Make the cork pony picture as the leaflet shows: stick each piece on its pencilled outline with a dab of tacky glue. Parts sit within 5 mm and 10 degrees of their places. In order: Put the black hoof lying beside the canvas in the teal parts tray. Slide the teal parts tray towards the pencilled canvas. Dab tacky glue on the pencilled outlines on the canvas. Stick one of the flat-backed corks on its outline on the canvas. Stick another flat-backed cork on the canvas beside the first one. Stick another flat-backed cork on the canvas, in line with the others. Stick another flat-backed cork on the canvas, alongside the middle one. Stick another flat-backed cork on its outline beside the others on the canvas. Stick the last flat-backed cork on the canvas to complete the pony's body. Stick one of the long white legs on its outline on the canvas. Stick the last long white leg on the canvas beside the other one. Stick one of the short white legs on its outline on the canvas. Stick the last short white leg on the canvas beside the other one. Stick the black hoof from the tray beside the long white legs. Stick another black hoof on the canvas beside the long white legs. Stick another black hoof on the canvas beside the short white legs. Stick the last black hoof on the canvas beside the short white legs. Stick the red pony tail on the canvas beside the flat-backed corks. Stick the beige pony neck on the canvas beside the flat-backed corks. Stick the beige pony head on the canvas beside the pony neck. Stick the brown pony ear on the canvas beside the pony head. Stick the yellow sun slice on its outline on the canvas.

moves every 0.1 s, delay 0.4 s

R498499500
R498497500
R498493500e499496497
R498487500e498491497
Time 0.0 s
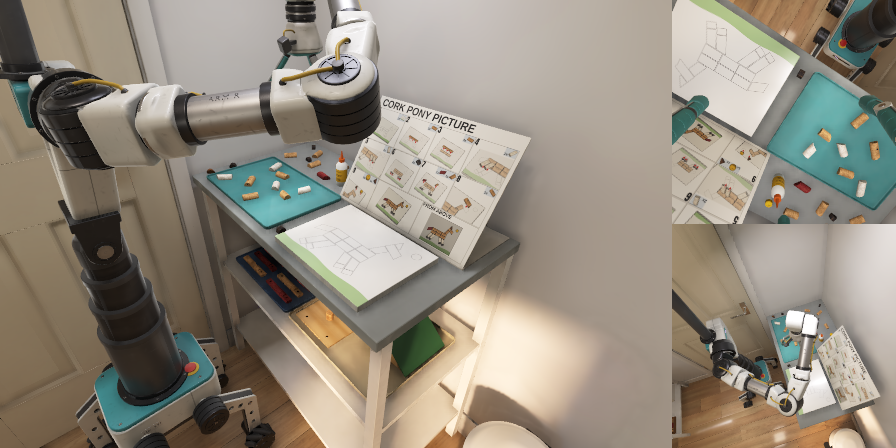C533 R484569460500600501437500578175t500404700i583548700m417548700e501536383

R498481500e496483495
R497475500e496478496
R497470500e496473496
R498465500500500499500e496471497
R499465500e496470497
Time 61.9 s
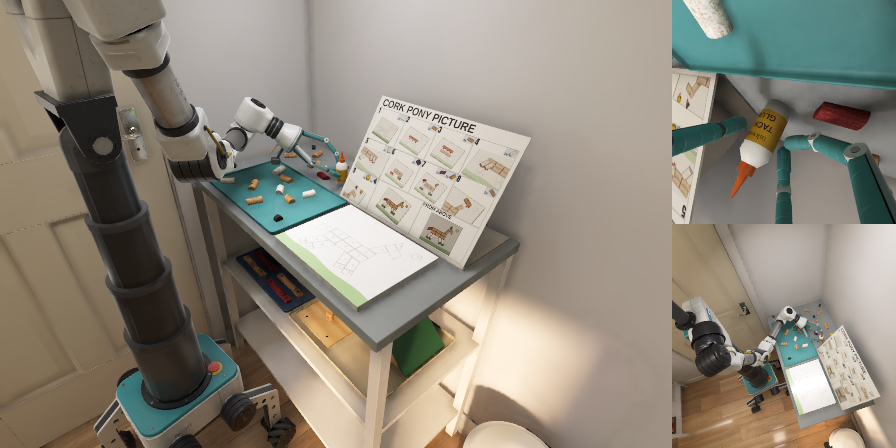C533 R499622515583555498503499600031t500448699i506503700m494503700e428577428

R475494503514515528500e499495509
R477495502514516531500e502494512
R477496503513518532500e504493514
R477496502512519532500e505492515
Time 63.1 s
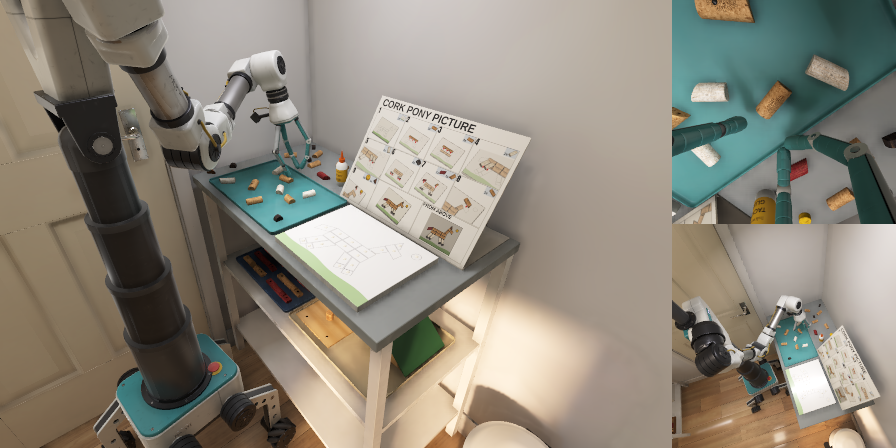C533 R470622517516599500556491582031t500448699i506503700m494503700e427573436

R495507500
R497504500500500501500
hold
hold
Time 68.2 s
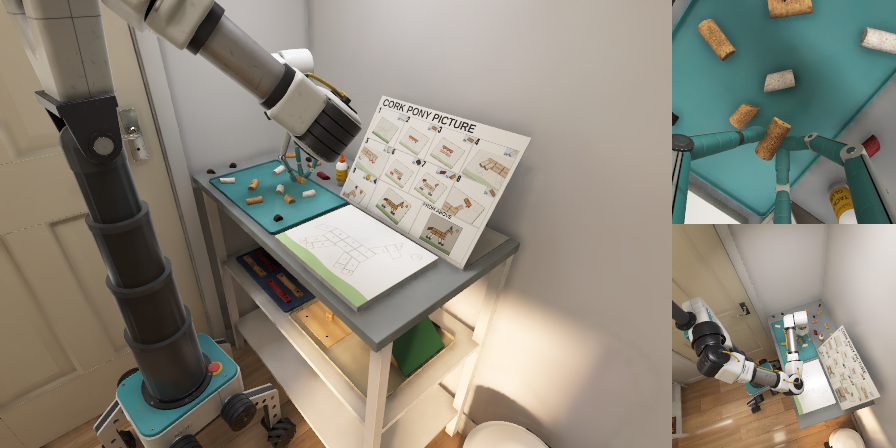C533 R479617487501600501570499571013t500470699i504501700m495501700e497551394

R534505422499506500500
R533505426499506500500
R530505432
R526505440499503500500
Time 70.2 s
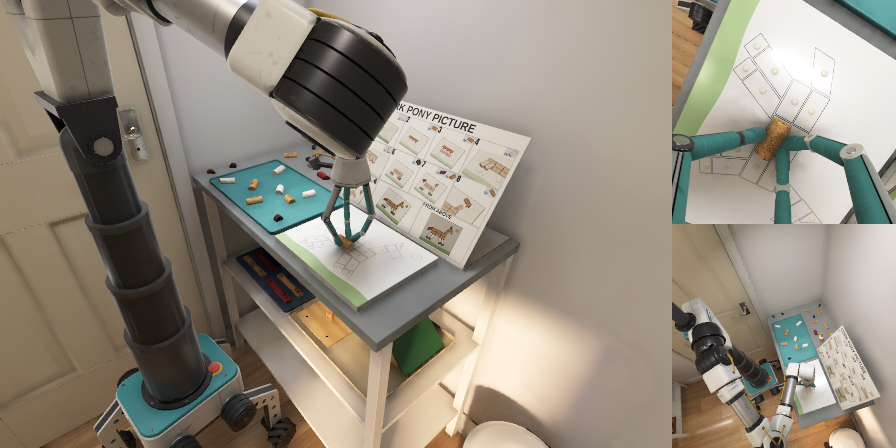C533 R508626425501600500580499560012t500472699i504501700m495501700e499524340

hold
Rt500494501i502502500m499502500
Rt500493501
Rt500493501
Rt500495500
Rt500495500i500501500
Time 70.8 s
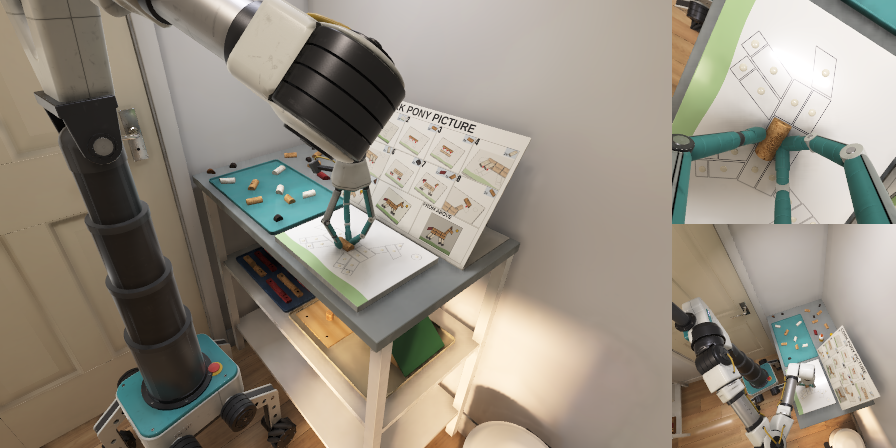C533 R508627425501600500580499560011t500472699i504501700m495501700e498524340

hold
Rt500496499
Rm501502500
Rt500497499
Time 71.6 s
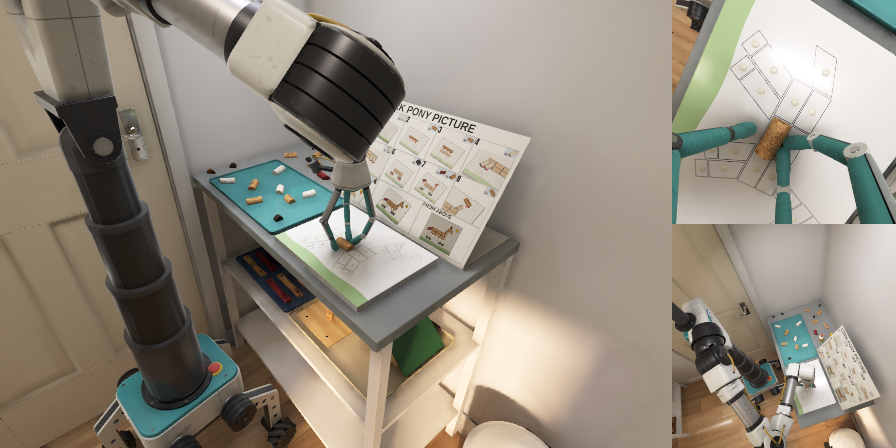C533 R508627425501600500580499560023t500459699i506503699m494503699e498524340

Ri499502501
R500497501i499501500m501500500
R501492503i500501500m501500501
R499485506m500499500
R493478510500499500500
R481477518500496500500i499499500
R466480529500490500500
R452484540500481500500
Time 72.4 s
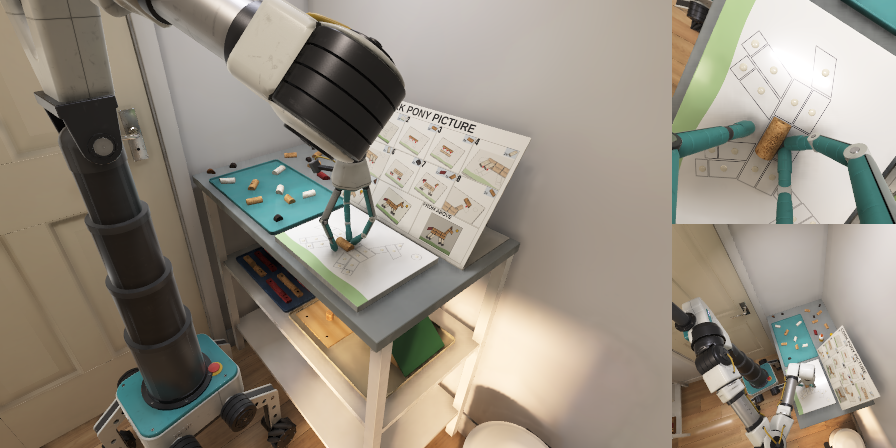C533 R508626426501600500580499560025t500458699i506504700m494504700e499524340

R441485549499470500500e502537540
R435486555499461500500e502541551
R432488558500455500500e501541560
R431493559500453500500e498540566
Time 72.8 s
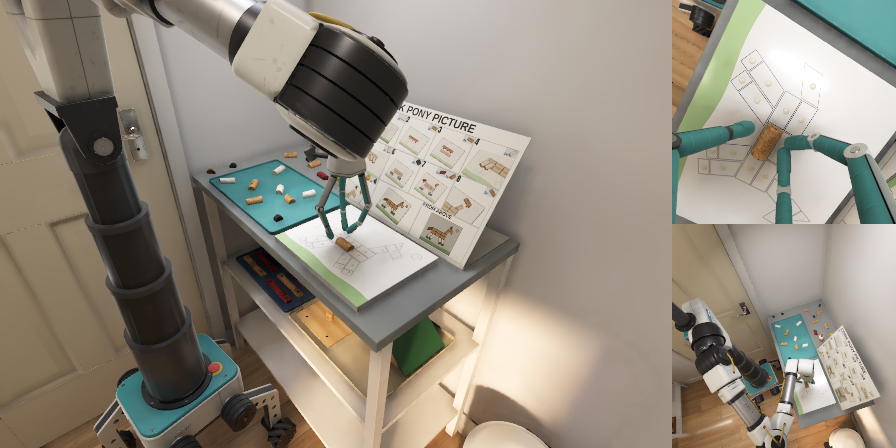C533 R504620430501600500578499563024t500458699i506503700m494503700e499525342

R430498559500453500500e495537571
R430503559500453500500
R431507558500453500500
R434510555500457500500
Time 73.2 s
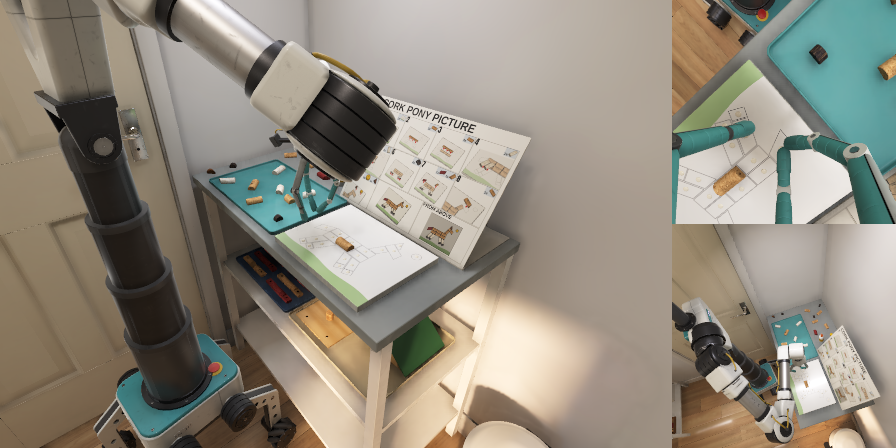C533 R482616448501600500544499590024t500458699i506503700m494503700e499542363

R439511551500463500500
R447513544500472500500
R456515536500481500500
R467515525
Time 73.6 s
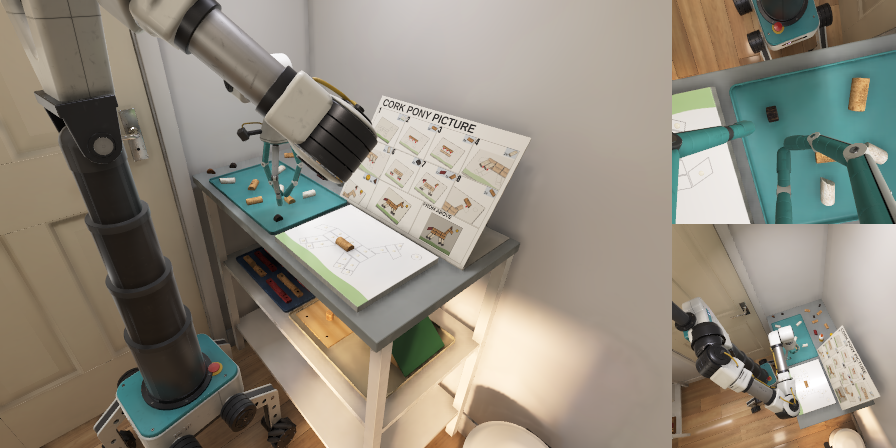C533 R461618467501600500494500600024t500458699i506503700m494503700e496553388

R480514515501495500500
R490511507
hold
hold
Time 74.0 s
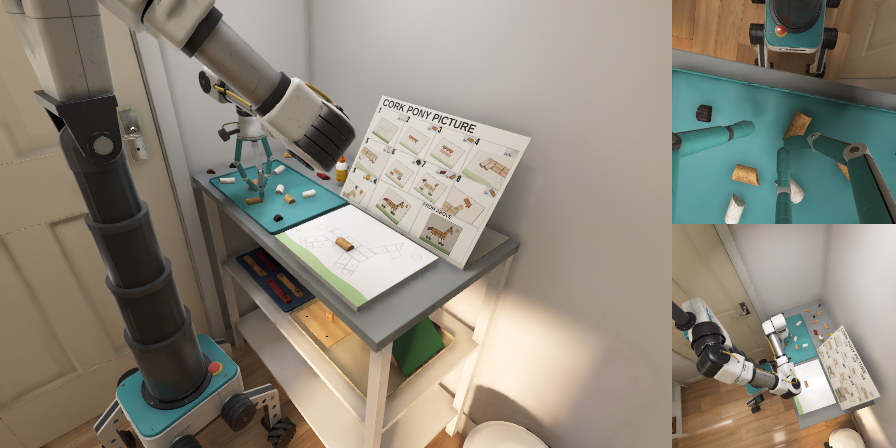C533 R447621480501600500466500594024t500458699i506503700m494503700e491557402

R498500500
hold
hold
R500507501t500505500i496498500m504498500
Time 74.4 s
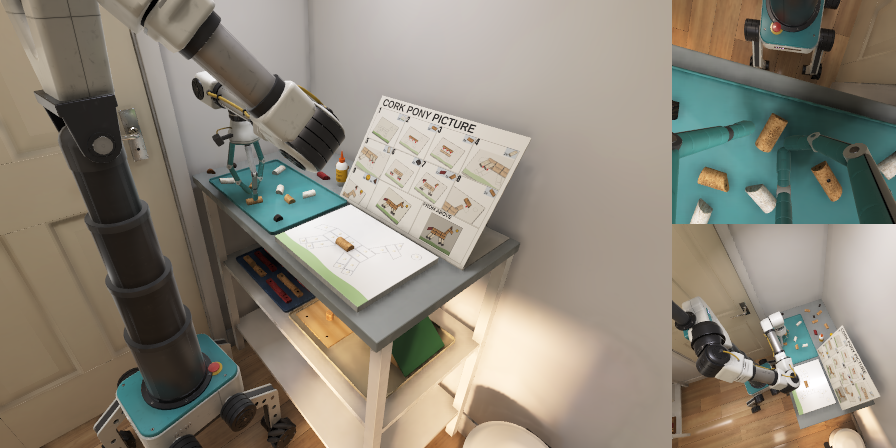C533 R442625484501600500461500592024t500458699i506503700m494503700e488559406

R501514501500499500500
R500516501t500505500
R500513501500499500500t500505500i497499499
Rt500505500
Rt500505500
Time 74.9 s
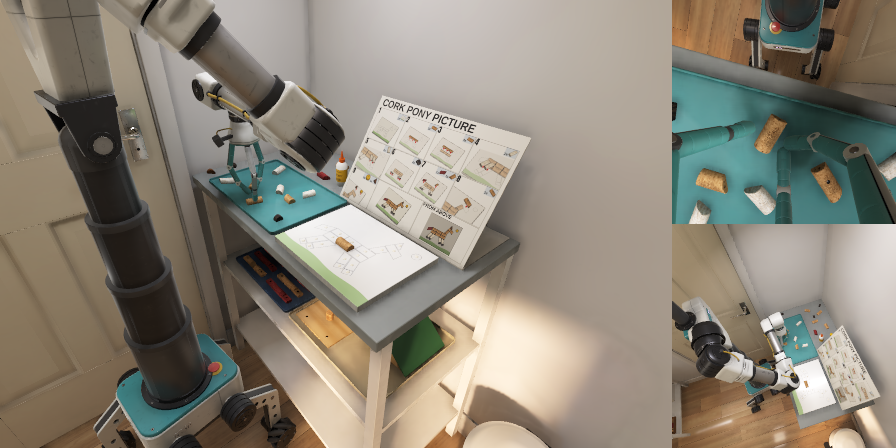C533 R442626484500600501461499592023t500459699i505503700m494503700e487559406

Rt500505500
Rt500505500
Rt500503499i493498497m507498497
Rt500507498i488495495m512495495
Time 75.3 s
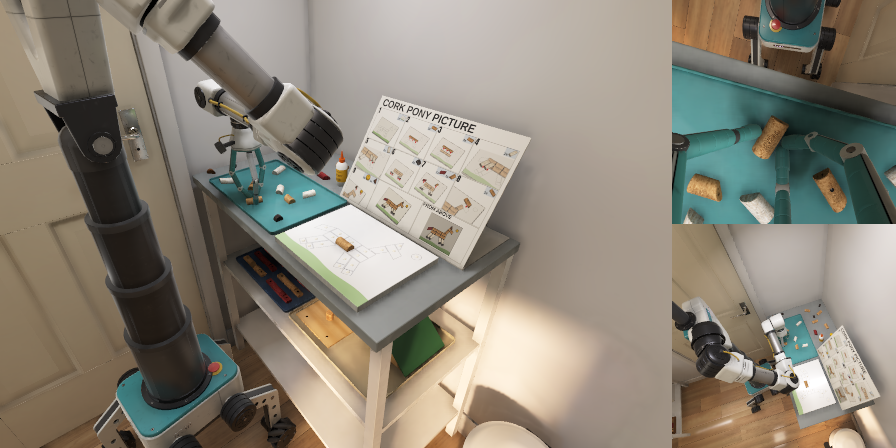C533 R442630484500600501461499592016t500466699i505501700m495501700e487560406

Rt500511497i483493493m516493493
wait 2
R499497499t500507499i487495495m513495495
R501490497t500505499i489496496m511496496
R509481491500501500500t500504499i490496496m510496496
R520472482500505500500t500503499i491497497m509497497
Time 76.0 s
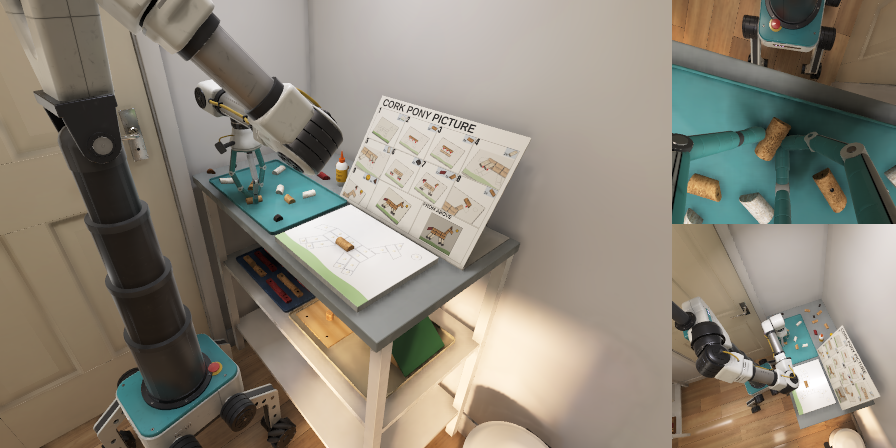C533 R442630484500600501460499592012t500471699i504500699m496500699e487560406

R534470470500515500500i492497497m508497497e524483462
R546471459500527500500t500503500
R556475451500539500500t500502500i493497498m507497498
R561479447500546500500
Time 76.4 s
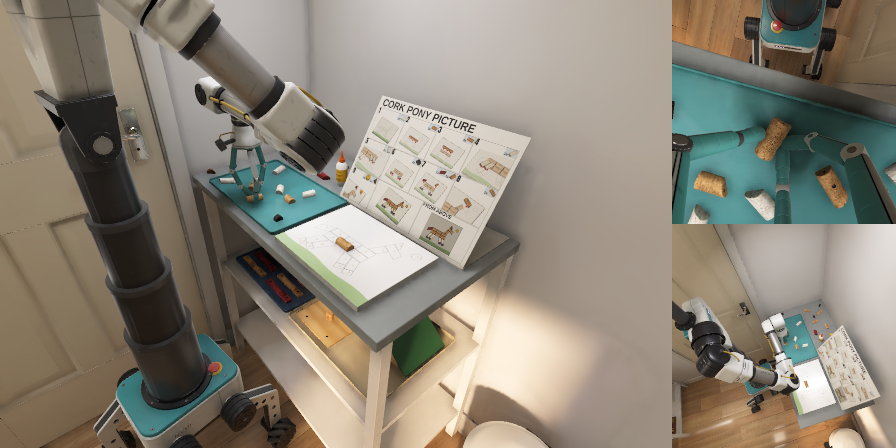C533 R444627483500600501461499592012t500471699i504501699m496501699e488559405

R563485445499550500500
R563490446499552499500
R563496446499552499500
R562501447500551499500
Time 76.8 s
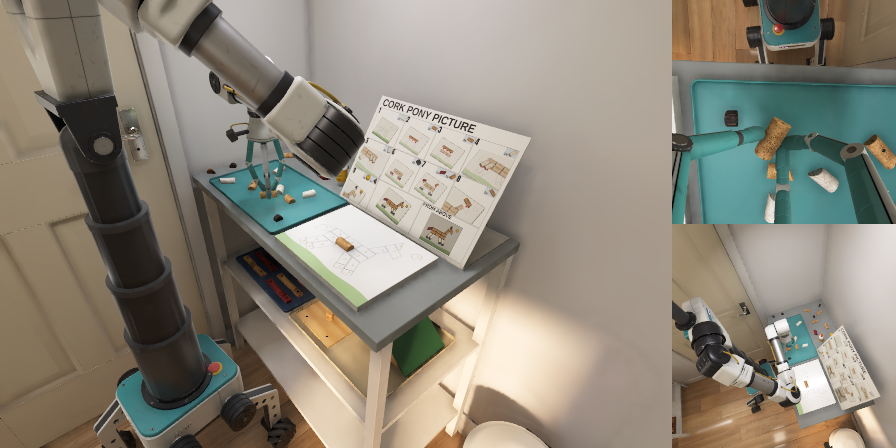C533 R458619470500600501489499599013t500470699i504501700m495501700e495554391

R559504450500546499500e503461439
R553506454500539499500
R545508462500528499500
R536510469500517500500
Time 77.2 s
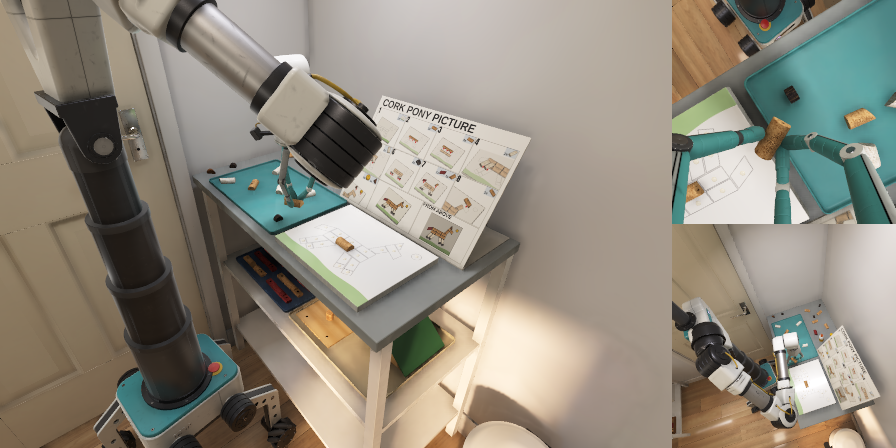C533 R481616451501600500551499586013t500470699i504501700m495501700e498544362

R524510480500509500500
R513510489
R505507496
R500504498500500499500
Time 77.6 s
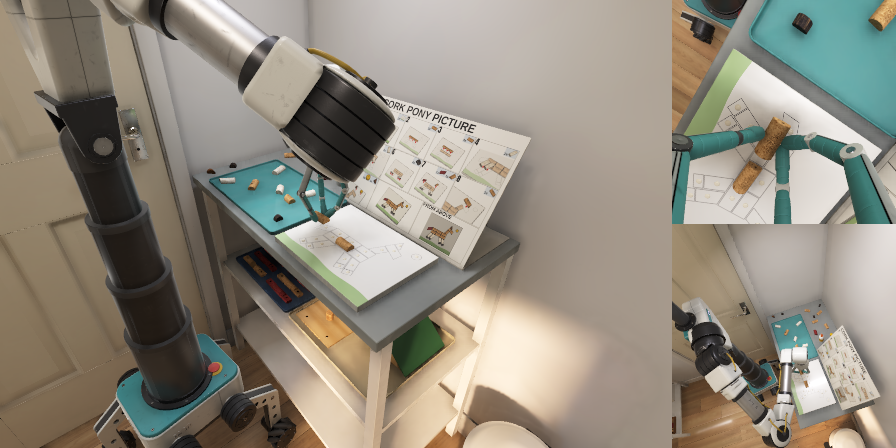C533 R496619438501600500578499563013t500470699i504501700m495501700e499533348

hold
hold
hold
R499499501
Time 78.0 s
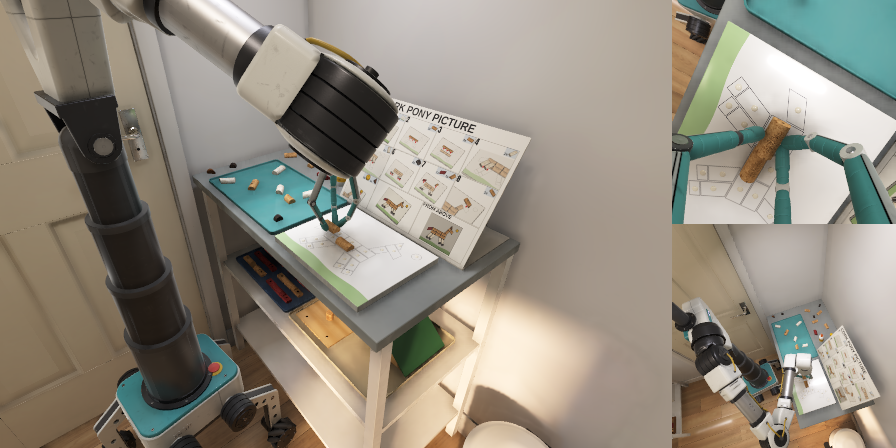C533 R500622435501600500580499560013t500470699i504501700m495501700e499531346

R499502501t500506499i488495495m512495495
R499508502500499500500t500509498i486493494m515493494
R499512500i485493494
R501511498t500509498
R501508497500499500500
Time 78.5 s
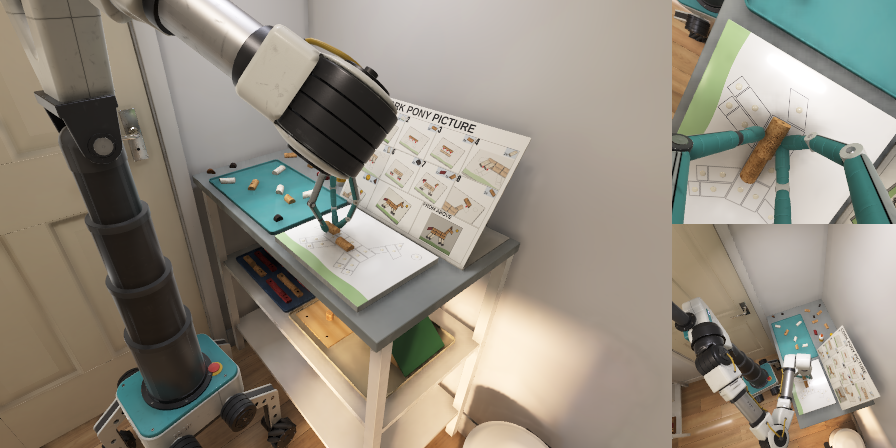C533 R500622435501600500580499560013t500470699i504501700m495501700e498532346

R501505497
R500504498
R499503499
R499503500
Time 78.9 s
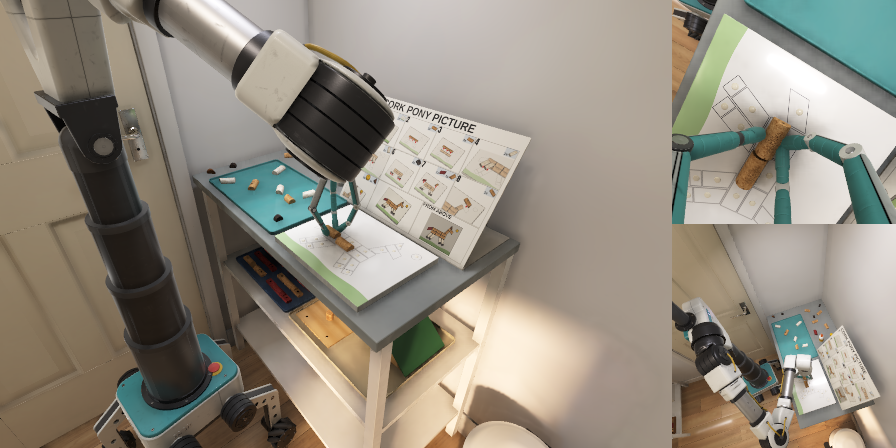C533 R501626435501600500579499561012t500471699i504500700m496501700e498533346

hold
hold
R498501500
hold
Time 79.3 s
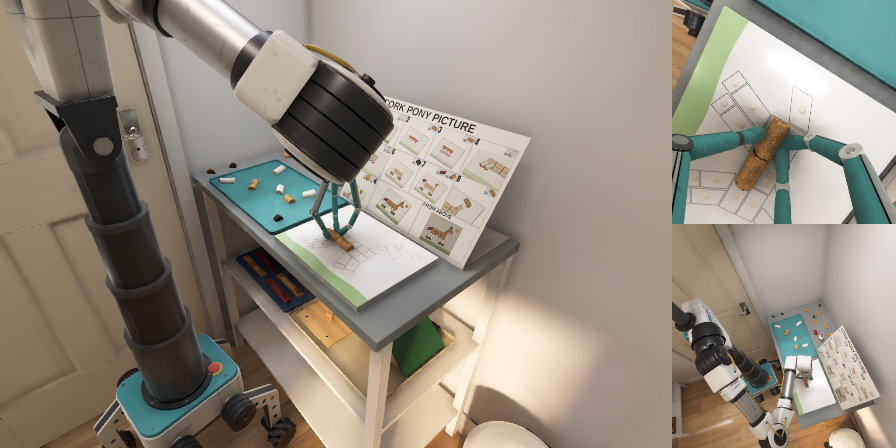C533 R501627435501600500579499561012t500471699i504500700m496501700e498533346

hold
Rt500494501i502503500m499503500
Rt500493501
Rt500493501
Rt500495500
Rt500495500i500501500
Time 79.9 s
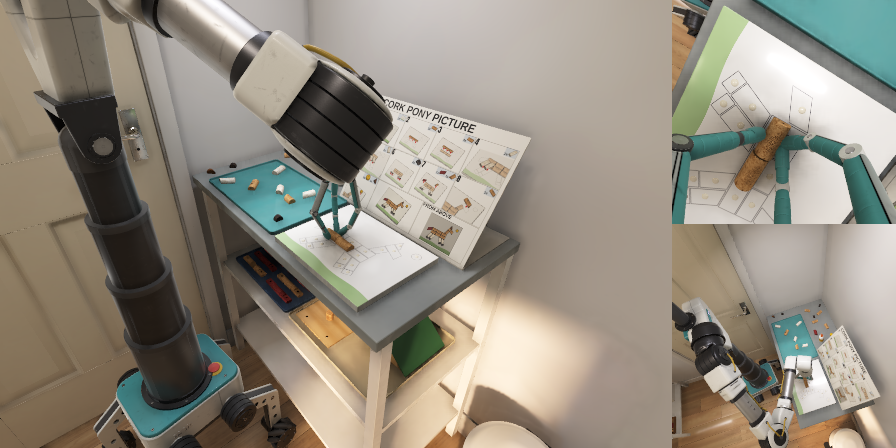C533 R501627435501600500579499561013t500470699i504501700m496501700e497533346

Rt500496499
Rt500496500i500501500m499503500
Rt500498500m499504500
Rm499505500
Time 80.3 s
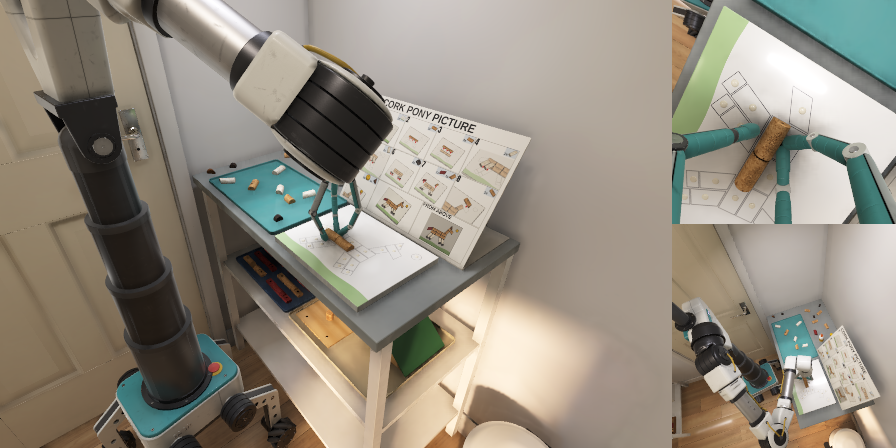C533 R501627435501600500579499561020t500462700i506502700m495502700e497533346

Rt500501499i500502500
Ri500503501
Rt500501500m501499501
Ri500504501m502497500
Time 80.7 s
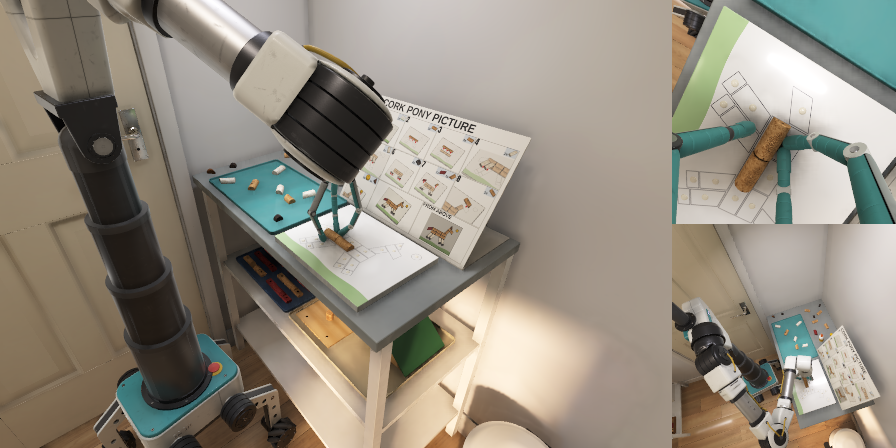C533 R501627435501600500579499561023t500459699i505502699m494504699e497533346

Rm501495501
R499498501t500499500i501503501m502493500
R500494501m501493500
R500488504i501500500
R500481509i500498499m500501499
R497479520500502500500i500497499m499504499
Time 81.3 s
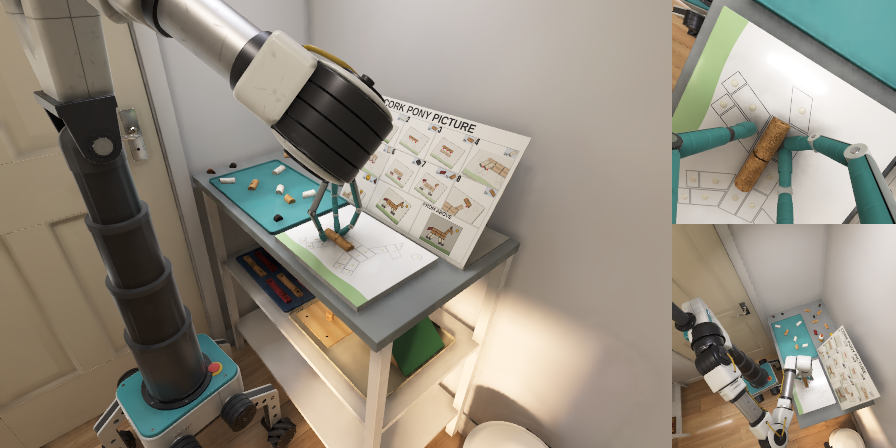C533 R501627435501600500579499561023t500460699i505504700m494504700e497533346

R493481534500505500500t500499501i499498500m499505500
R488485550500512500500
R485487565500521500500
R482488575500530500500
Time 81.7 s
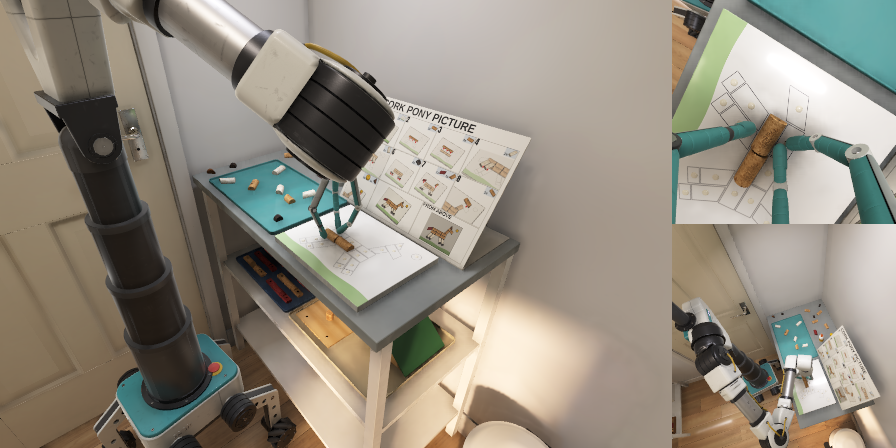C533 R501624436501600500579499561023t500459699i506505700m495499699e498533348

R481488580500537500500e491541578
R481489582500540500500e487537582
R481490582500542500500e483531584
R481493583500542500500e478526585
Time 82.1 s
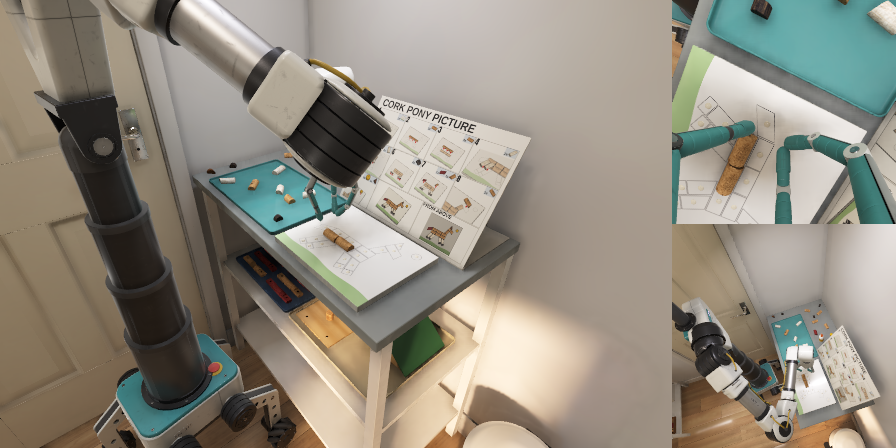C533 R499620449501600500585499553024t500458700i506503700m494503699e498541358

R483496583500543499500e474520585
R484500583500543499500e470514584
R486504583500543499500e467508582
R487508582500542499500e465502580
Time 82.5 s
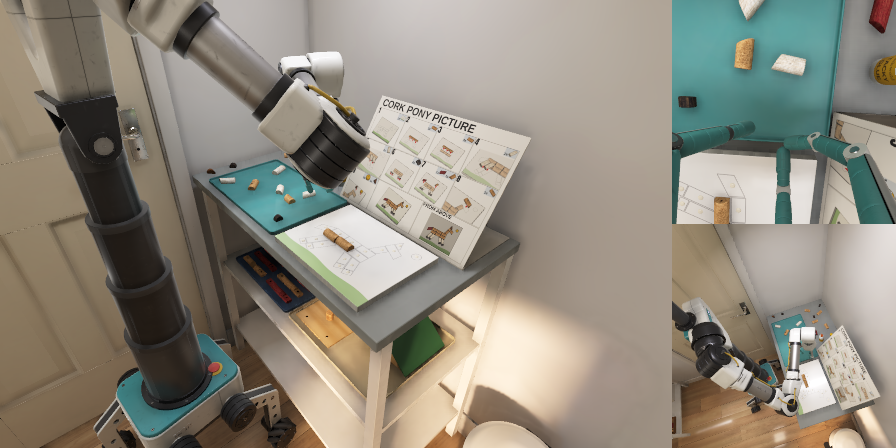C533 R492616478500600500600500508024t500458700i506503700m494503699e493556391

R488511581501540499500e464495578
R489513576501535499500e466488573
R490512569501528499500
R493513558501520499500
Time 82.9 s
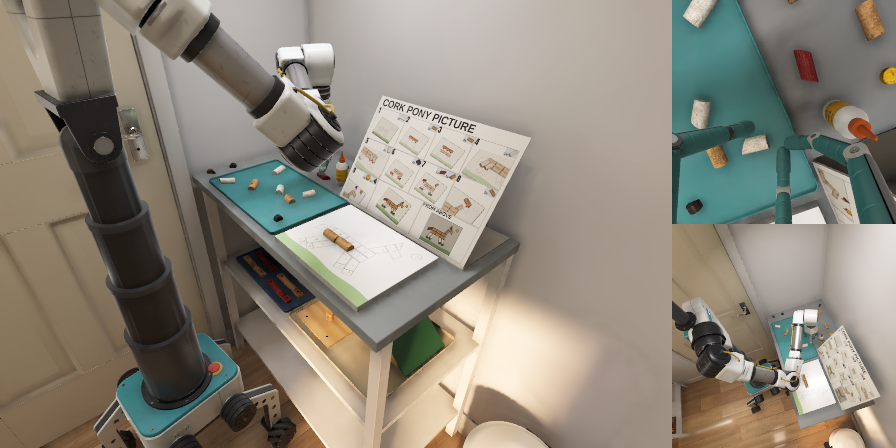C533 R488616501500600499595500467024t500458700i506503700m494503699e486559411

R495514546501512499500
R497514532
R498513518
R498509508501501499500
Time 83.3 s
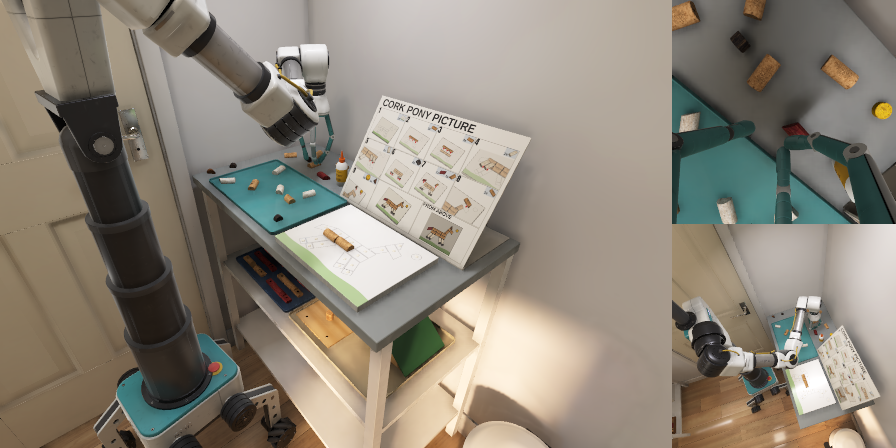C533 R485620526499600498574500433024t500458700i506503700m494503699e474556436

hold
hold
R499500500
hold
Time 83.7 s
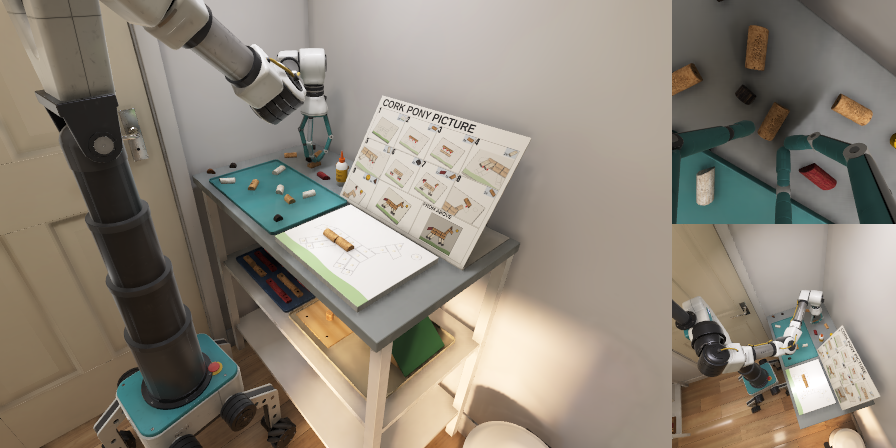C533 R484626539499600498566499425024t500458700i506503700m494503699e467551449

hold
R500507500t500503499i496498499m503499500
R500514501501499500500t500505499m504499500
R500516501t500505500
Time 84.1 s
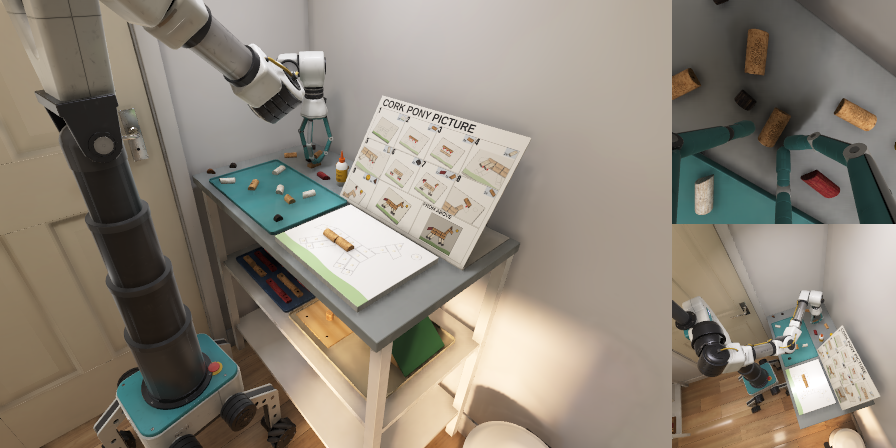C533 R484627540500600499566499425024t500458700i506503700m494503699e467551449

R499512501t500504500
R499506500t500504500
Rt500505500
Rt500504500
Rt500504500
